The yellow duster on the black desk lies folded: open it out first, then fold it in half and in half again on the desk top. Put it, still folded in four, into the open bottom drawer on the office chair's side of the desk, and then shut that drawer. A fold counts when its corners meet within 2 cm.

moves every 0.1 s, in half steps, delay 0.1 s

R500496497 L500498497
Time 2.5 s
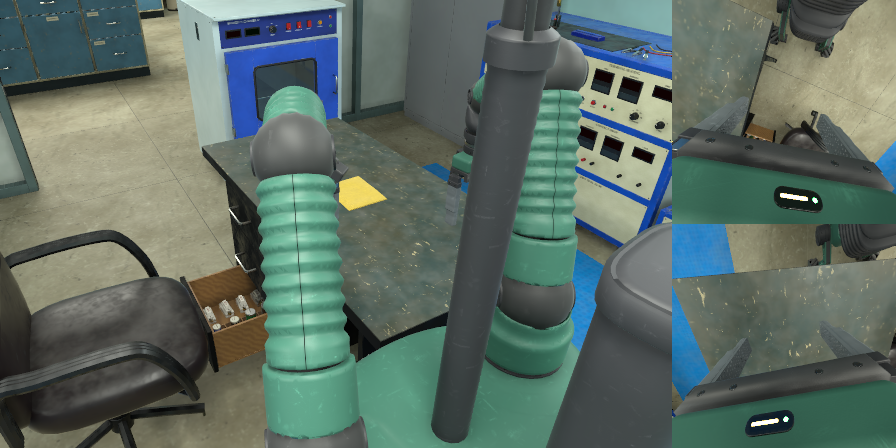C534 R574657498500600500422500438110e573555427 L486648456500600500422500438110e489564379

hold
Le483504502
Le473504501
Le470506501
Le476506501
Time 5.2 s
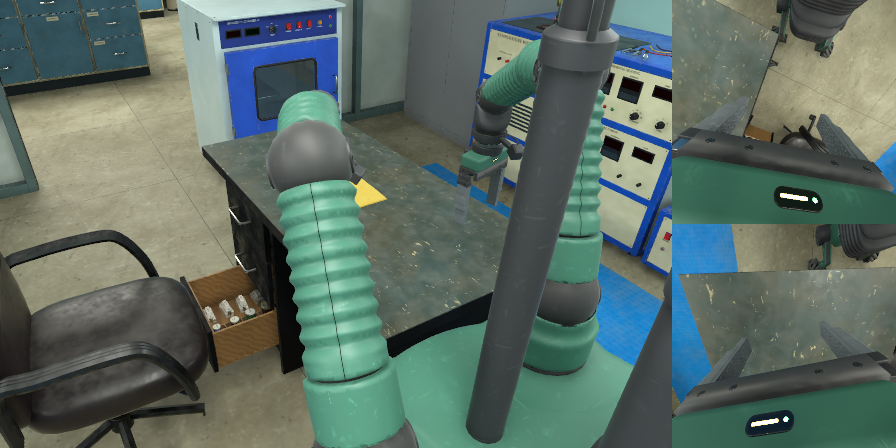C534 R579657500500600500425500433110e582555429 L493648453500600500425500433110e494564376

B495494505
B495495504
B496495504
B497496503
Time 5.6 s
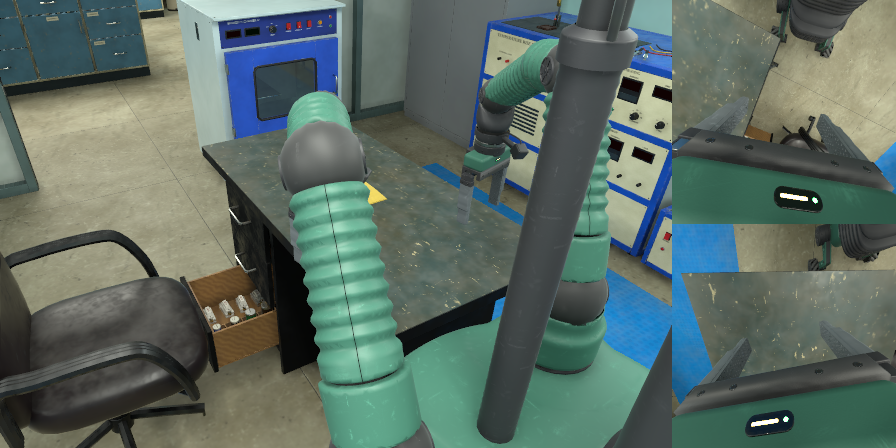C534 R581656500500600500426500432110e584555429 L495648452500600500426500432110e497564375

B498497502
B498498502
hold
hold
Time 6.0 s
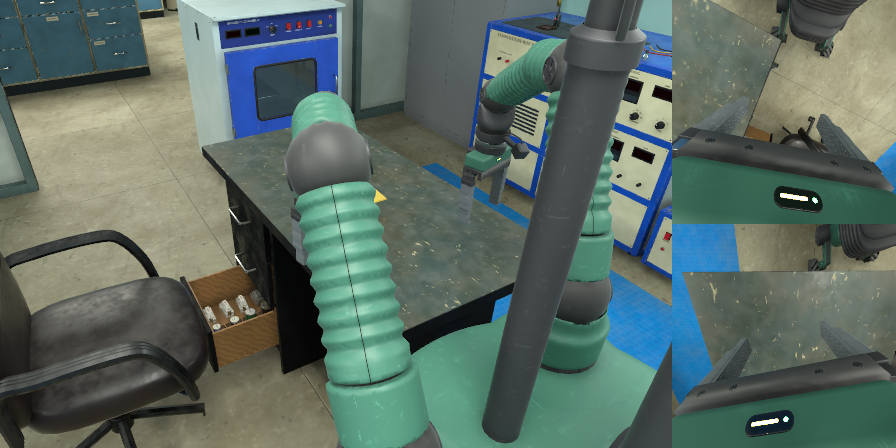C534 R581656500500600500427500432110e585555429 L496648452500600500427500432110e498564375

hold
hold
hold
hold
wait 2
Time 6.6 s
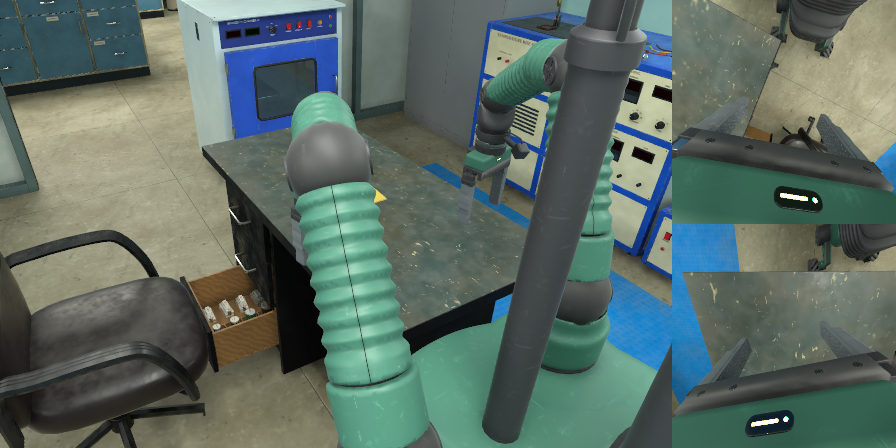C534 R581656500500600500427500432110e585555429 L496648452500600500427500432110e498564375

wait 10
R503496492482500490500
R505496487462500478500
R506496489454500472500
R507496487453500471500
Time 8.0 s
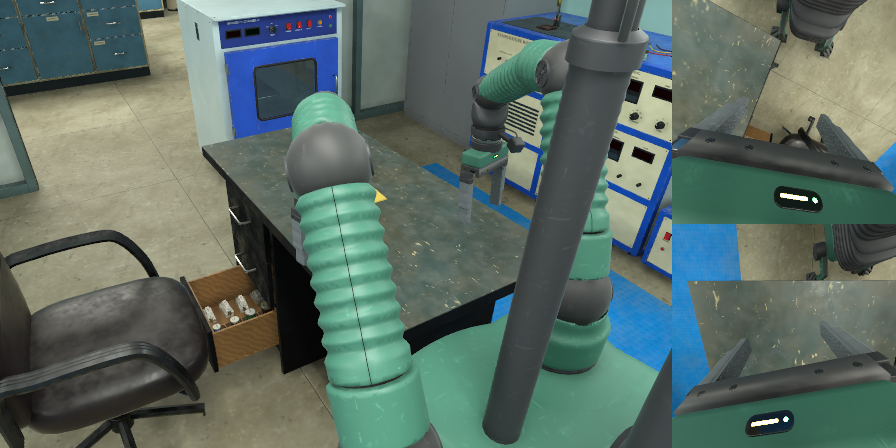C534 R581656499509598483427495432110e582561440 L496647452500600500427500432110e498564375

R507492485453500471500
R507490485453500471500
R506490486451500472500
R506492486455500473500
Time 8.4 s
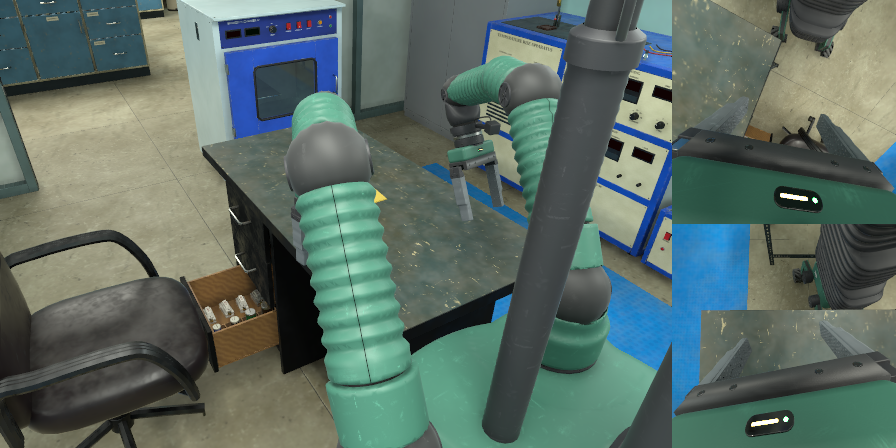C534 R583655497528583452425488435110e575578457 L496648452500600500427500432110e498564375

R503494489472500482500
hold
hold
R500494494499500499500
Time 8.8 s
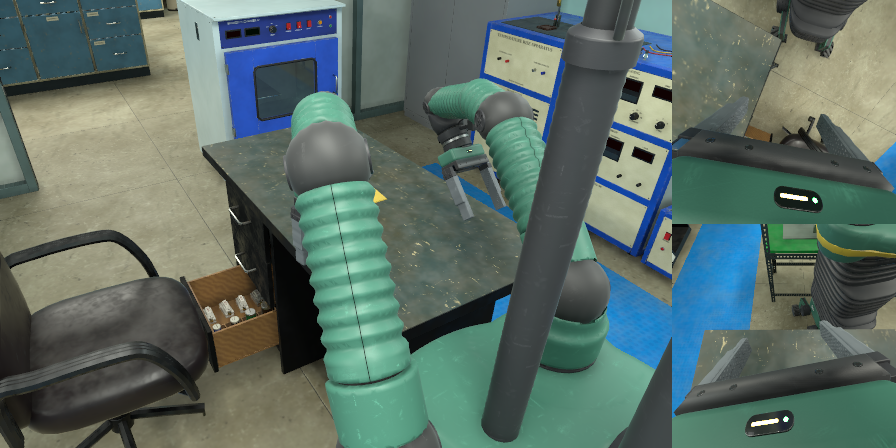C534 R583654496535571439424485437110e573585462 L496648452500600500427500432110e498564375

R500496497
hold
hold
hold
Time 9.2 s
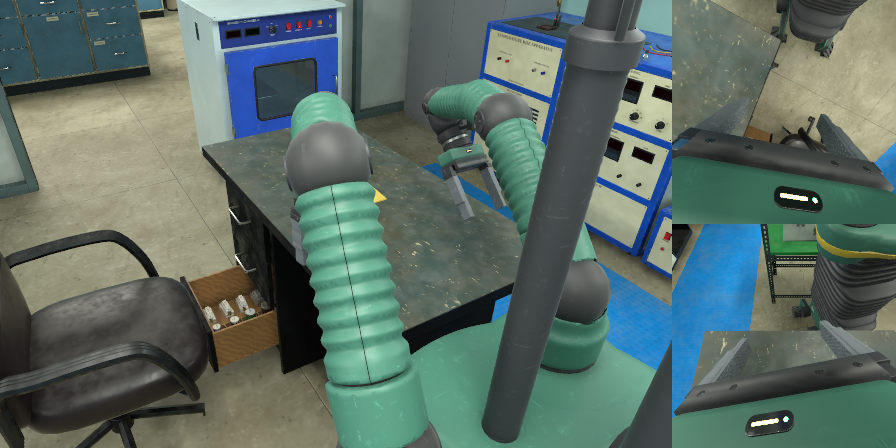C534 R583654496536570439424484437110e573586462 L495648452500600500427500432110e498564375

hold
R502494496
R503494494
hold
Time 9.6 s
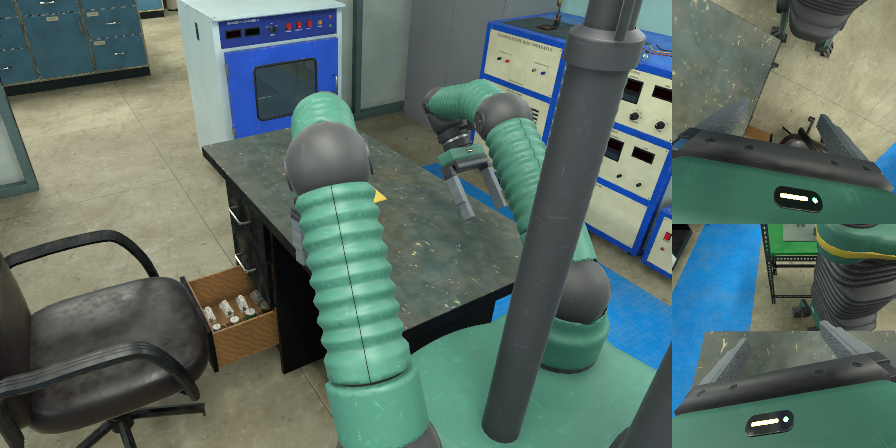C534 R584654495536570439424484437110e573586462 L496648452500600500427500432110e498564375

hold
hold
B501499498
B504495486
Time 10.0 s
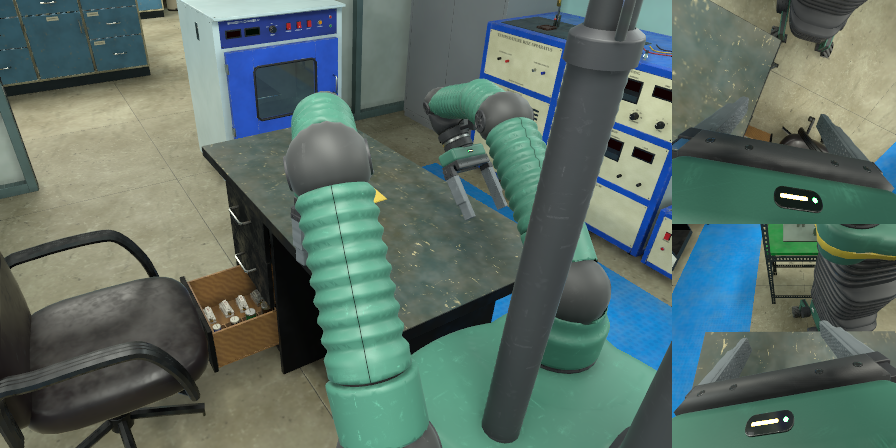C534 R584654495536570439423484438110e573586462 L496648452500600500427500432110e498564375

B509488469
B514482454
B517478445
B517477443
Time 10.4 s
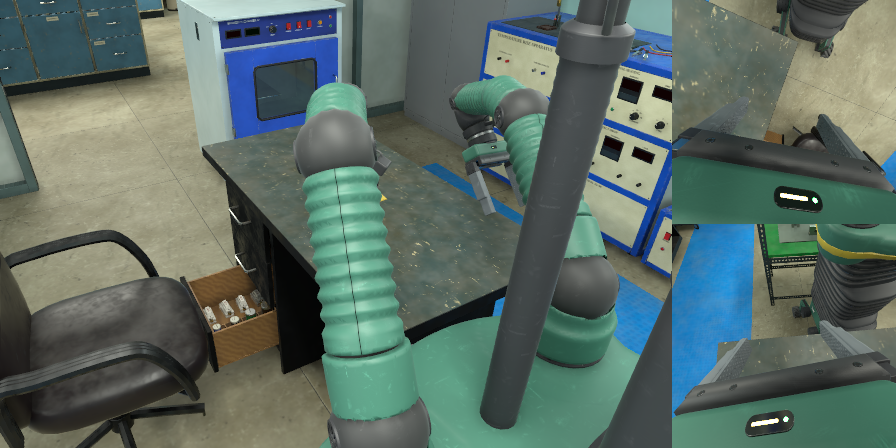C534 R603654500528571435416485448110e589586469 L510648468500600500419500442110e504564392

B515481450
R500494494 B511487465
B505494483
B501497496
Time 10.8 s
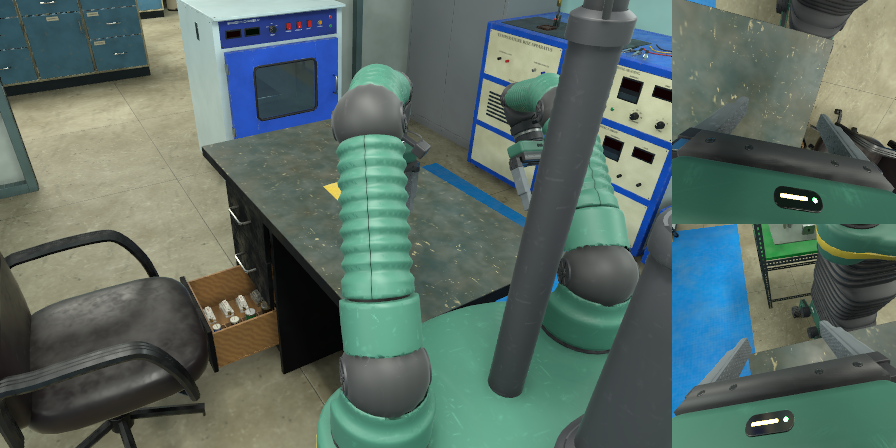C534 R622655503520570432411484458110e603585472 L526648482499600499413499451110e510564405

B500493500
B500486501
B500479501
B500473501
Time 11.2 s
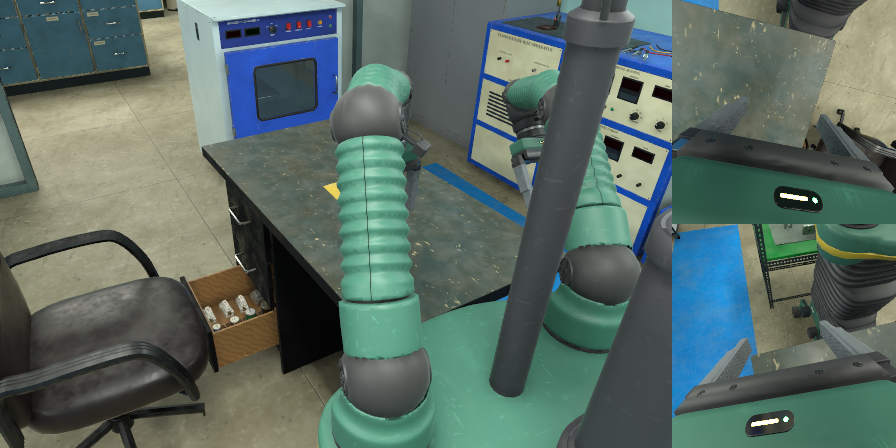C534 R625653504521571432411485457110e607586475 L529647483500600500413500451110e514564408

B500467501
B500462500
B500458500
B500453501
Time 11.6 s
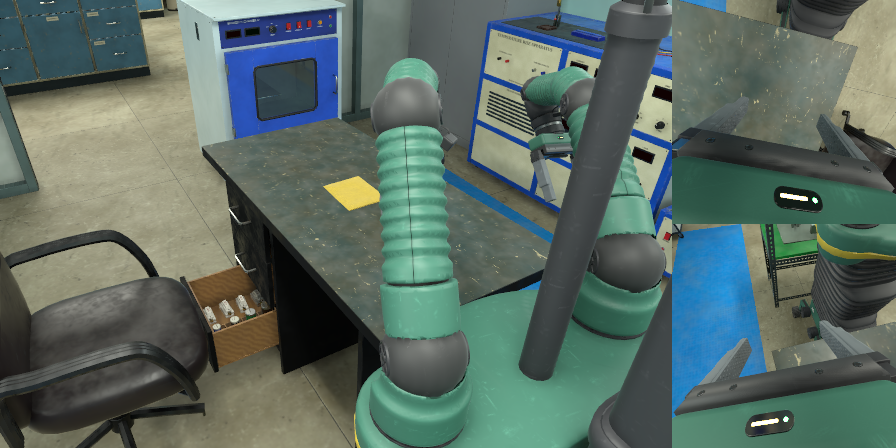C534 R639654513520571432411485457110e621586483 L544648491500600500413500451110e529564416

B501448501
B501444500
B500440500
B500437501
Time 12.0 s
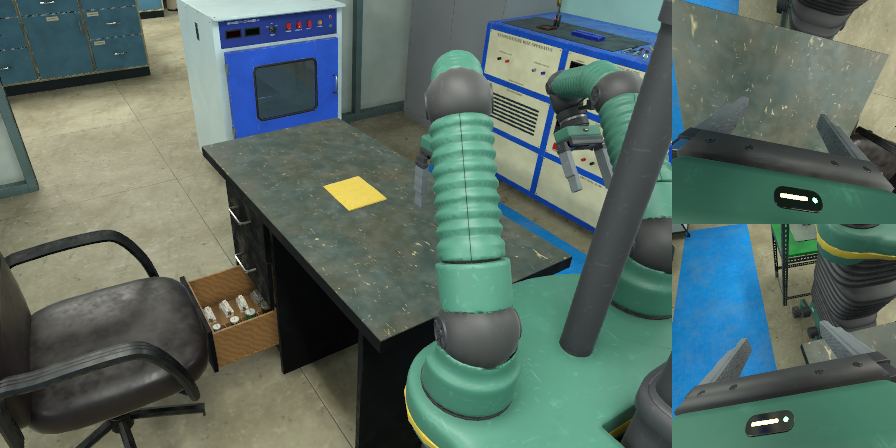C534 R660654525521570432411485457110e642586496 L564648504500600500413500451110e550564428

B501434501
B501432501
B500430501
B500428500
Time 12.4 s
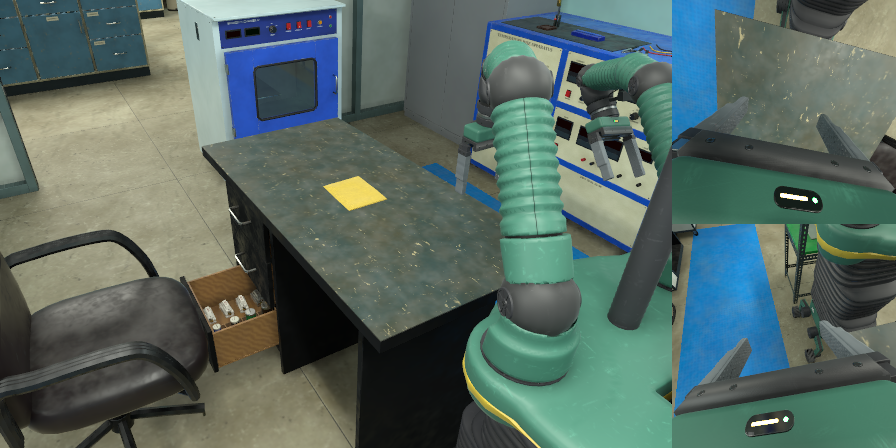C534 R689654542521570432411485457110e668586511 L594648520500600500413500451110e575564443

B501427500
B501427501
B500428501
B500428501
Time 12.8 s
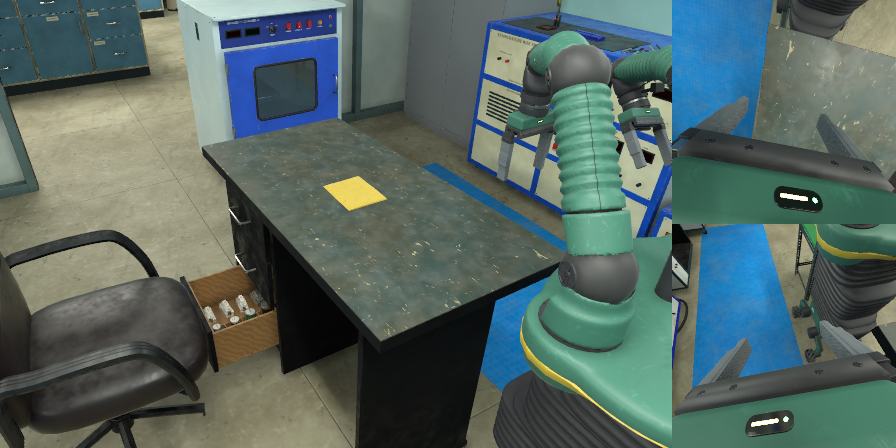C534 R714654557521570432411484457110e696586527 L618648535500600500413500450110e603564459

B501429500
B501430500
B500433501
B500436501
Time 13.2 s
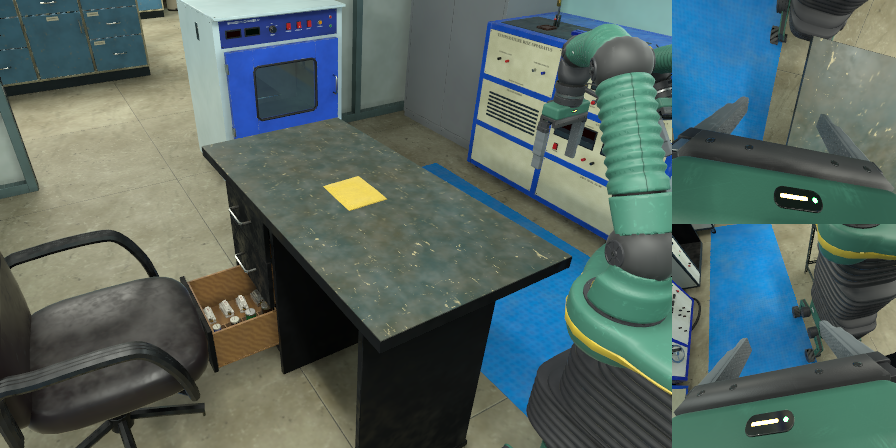C534 R739653571521570432411485456110e722587543 L643647549500600500413500450110e630565475

B501440500
B501445500
B500449501
B500453501
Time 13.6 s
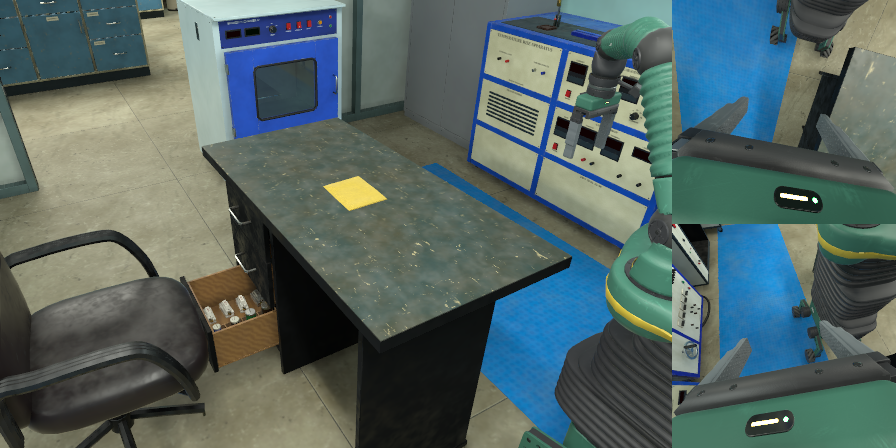C534 R761653584521570432411484456110e744586555 L665647562500600500413500450110e651565487

B500457500
B500462500
B500467501
B500473500
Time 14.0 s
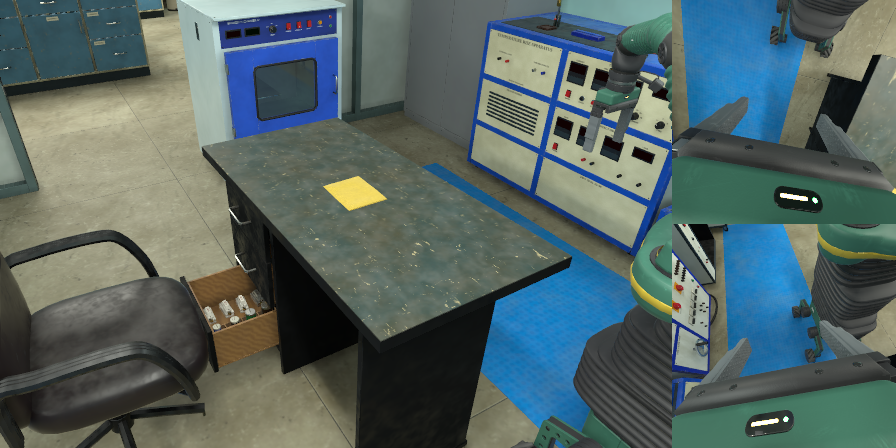C534 R776653593521570432411484456110e758586564 L680647571500600500413500450110e666565495

B500479500
B501486500
B501492500
B500496501
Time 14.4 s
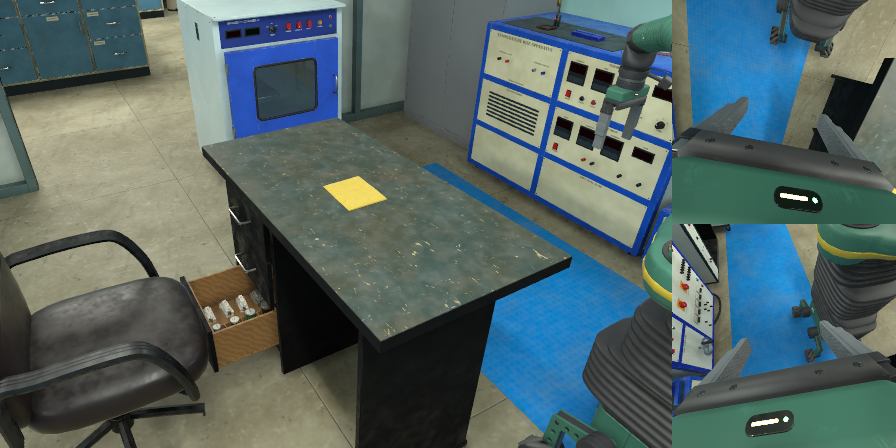C534 R782653597521570432411484456110e764586567 L686647574500600500413500450110e672565499

B501496505
B502492511
B504487519
B506482526
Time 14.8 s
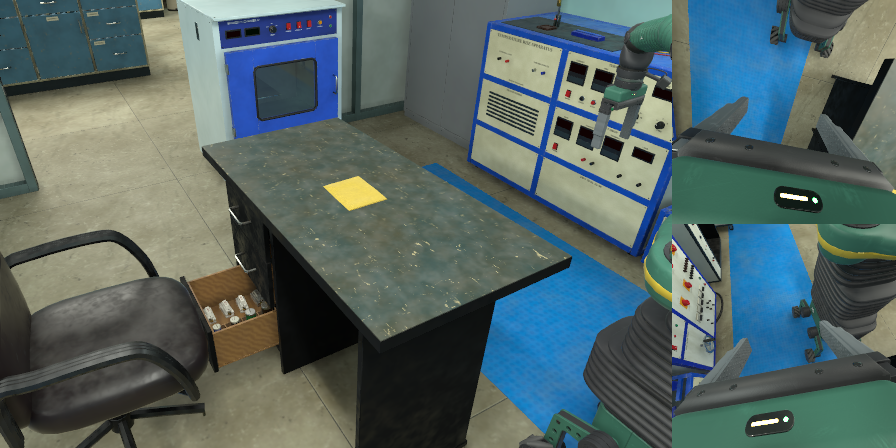C534 R779653600524571433413485453110e763587571 L684647575500600500415500447110e673565500

B507477533
B509472540
B511468546
B513464552
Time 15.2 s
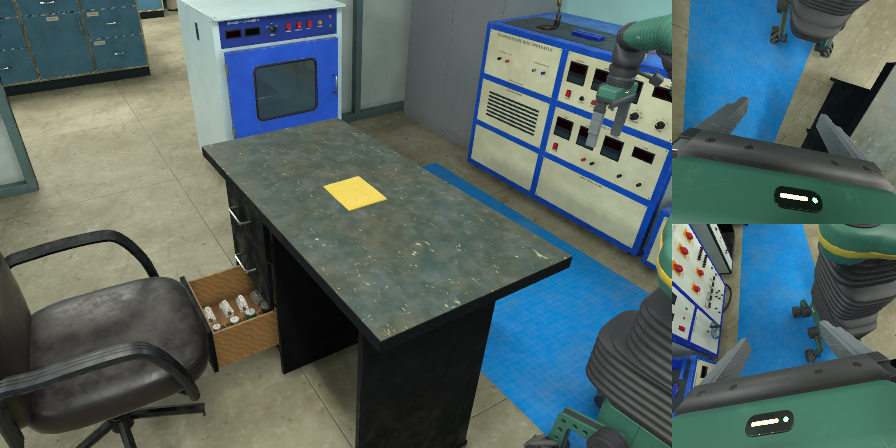C534 R771653615531570436419485443110e758587585 L680647579500600500422500437110e678565503

B514460558
B515456564
B516454567
B518451571
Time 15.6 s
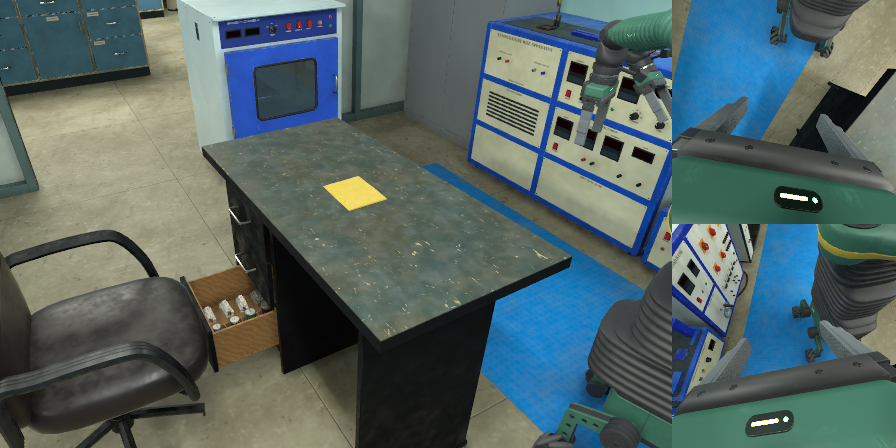C534 R754653637543570443431484429110e747586603 L671647584500600500435500424110e683564508

B519449575
B520447577
B521445580
B521444582
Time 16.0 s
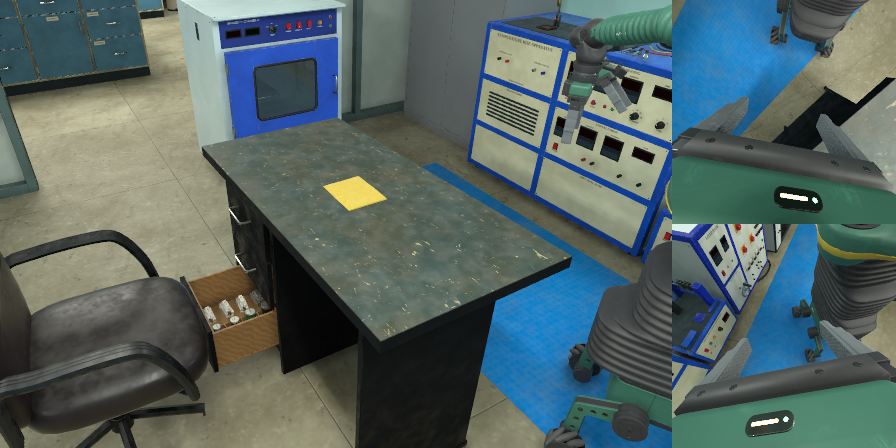C534 R726653658555570455450484415110e728585623 L659647587500600500455500411110e689564516

B521442582
B521441582
B521443583
B521445582
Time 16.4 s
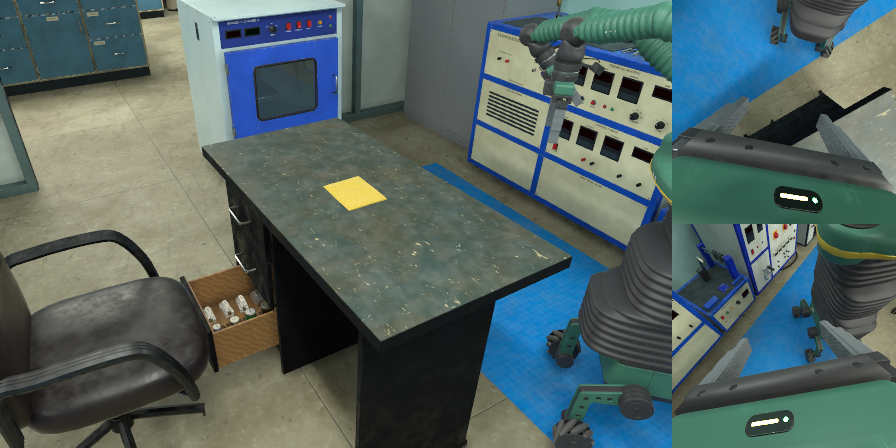C534 R689654676565570472476484404110e703586640 L644647588500600500482500402110e692564526

B521446580
B520447578
B519448576
B518450572
